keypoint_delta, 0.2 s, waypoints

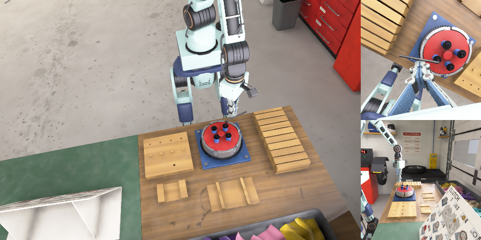R 102 767 632, 0 100 0, -60 0 -80, 0. Base. Camera 903, -10 77 62, 99 13 0

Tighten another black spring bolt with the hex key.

R513500452499500501502500500 B500500500
